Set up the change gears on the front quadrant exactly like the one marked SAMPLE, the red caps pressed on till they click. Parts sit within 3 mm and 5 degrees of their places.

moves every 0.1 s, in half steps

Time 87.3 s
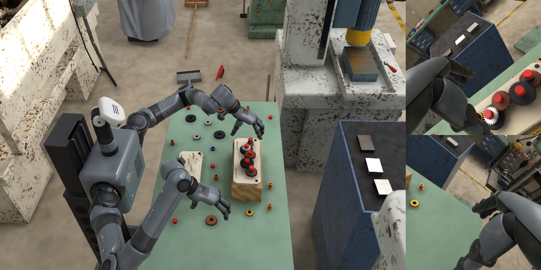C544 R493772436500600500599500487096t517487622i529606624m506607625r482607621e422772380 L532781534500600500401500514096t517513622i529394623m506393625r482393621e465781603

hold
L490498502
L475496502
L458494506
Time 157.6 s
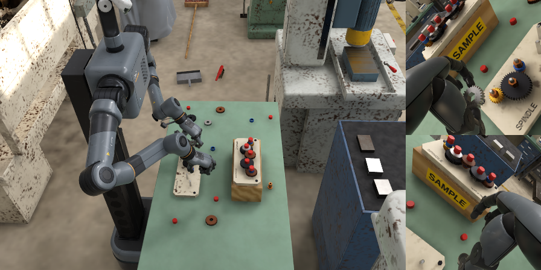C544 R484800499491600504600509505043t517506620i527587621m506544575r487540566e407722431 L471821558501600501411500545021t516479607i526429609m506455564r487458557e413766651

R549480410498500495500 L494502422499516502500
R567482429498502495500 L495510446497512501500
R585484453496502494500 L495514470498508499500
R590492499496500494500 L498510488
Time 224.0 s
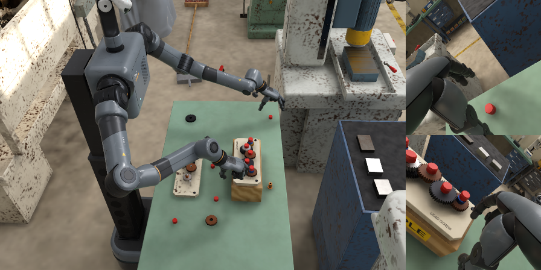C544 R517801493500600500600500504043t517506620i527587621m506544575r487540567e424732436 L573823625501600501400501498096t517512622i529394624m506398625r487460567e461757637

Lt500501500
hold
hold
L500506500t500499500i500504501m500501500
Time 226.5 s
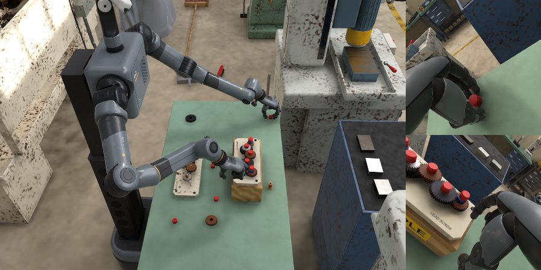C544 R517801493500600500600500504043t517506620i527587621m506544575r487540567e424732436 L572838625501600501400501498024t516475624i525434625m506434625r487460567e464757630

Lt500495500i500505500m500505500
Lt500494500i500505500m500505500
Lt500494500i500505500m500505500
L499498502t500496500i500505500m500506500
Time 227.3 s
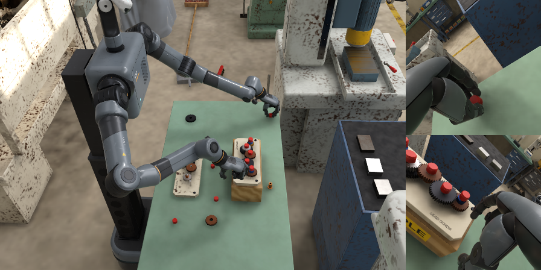C544 R517801493500600500600500504043t517506620i527587621m506544575r487540567e424732436 L572833625501600501400501498010t517468624i525441624m506441625r487460565e462758632

L471422481t505461480i498520491m500519489r500500497
L447432462500502500500t505463482m500520489r500500497
L426452445r500500497
L413474433500502500500r500500497
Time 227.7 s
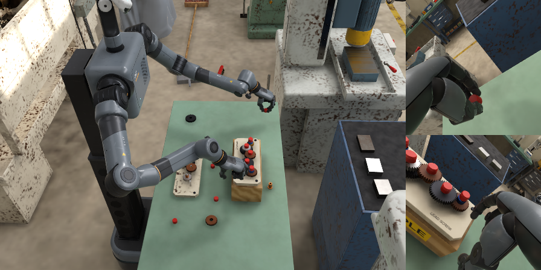C544 R517801493500600500600500504043t517506620i527587621m506544575r487540567e424732436 L562819617502600501400502499009t516467623i525441624m506441625r487460561e451762641

L409488429
L407496428r500499497
L407498428
L409498429498502499500
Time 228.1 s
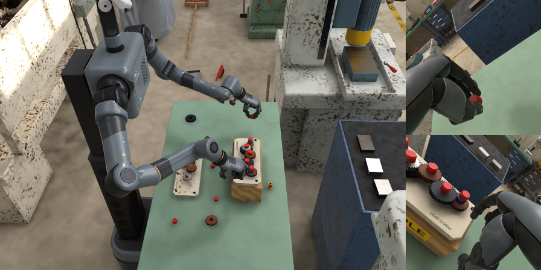C544 R517801493500600500600500504043t517506620i527587621m506544575r487540567e424732436 L542817602502600501400502499009t516467623i525441624m506441625r487459558e436768641

L409500429r500499499
L408500431500502500500e442516488
L408498431e445512487
L409496429e445512481
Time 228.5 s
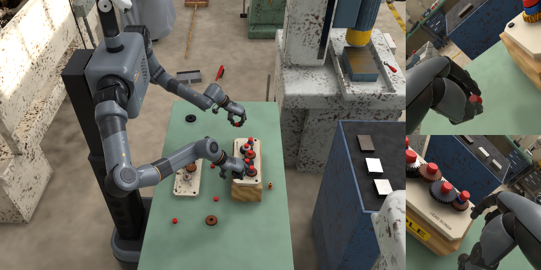C544 R517801493500600500600500504043t517506620i527587621m506544575r487540567e424732436 L523817587503600501400503500009t516467623i525441624m506441625r487458557e422772638

L409496429500502500500e447510477
L409496429e447508477
L409496429e449506476
L409498429
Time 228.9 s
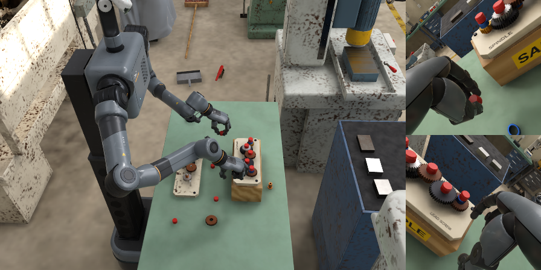C544 R517801493500600500600500504043t517506620i527587621m506544575r487540567e424732436 L503815572504600501400504501009t516467623i525441624m506441625r487458557e411774633

L408498431500502500500
L410496431
L410496431
L411498432500502500500
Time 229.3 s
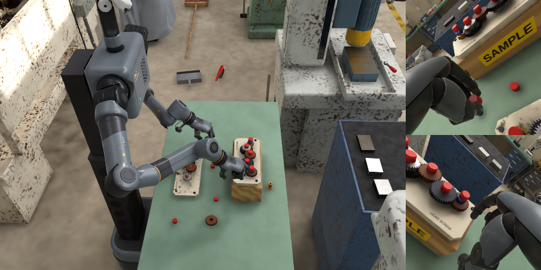C544 R517801493500600500600500504043t517506620i527587621m506544575r487540567e424732436 L483815557504600501400504502009t516467623i525441624m506441625r487458557e401774627

L414502435e470496479
L426516445
L441530455498502499500
L466534473
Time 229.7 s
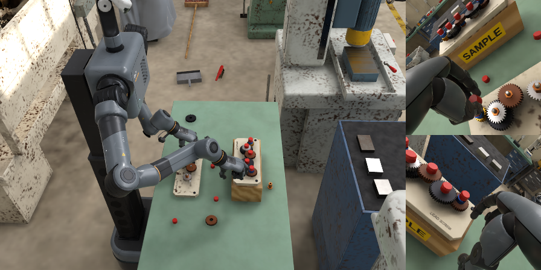C544 R517801493500600500600500504043t517506620i527587621m506544575r487540567e424732436 L467818545505600501400505503009t516467623i525441624m506441625r487458557e395773623

L485530489
L497518497
hold
L500500500
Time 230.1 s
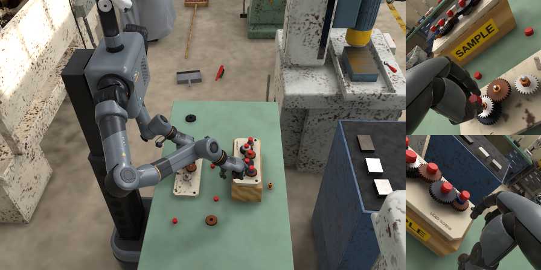C544 R517801493500600500600500504043t517506620i527587621m506544575r487540567e424732436 L465822543505600500400505503009t516467623i525441624m506441625r487458557e395773622

hold
hold
L500508500504500500500
L500516500506500501500
L500520500
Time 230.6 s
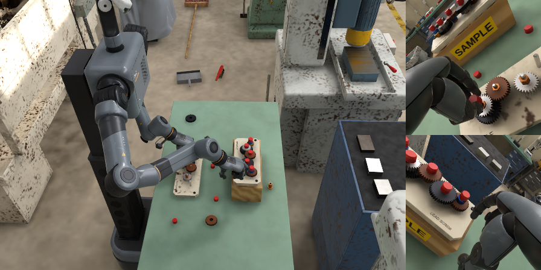C544 R517801493500600500600500504043t517506620i527587621m506544575r487540567e424732436 L465823543505600502400505503009t516467623i525441624m506441625r487458557e395773622

L500522500
L499524502
L499520502t506464482m500521488r500499499
L499516502
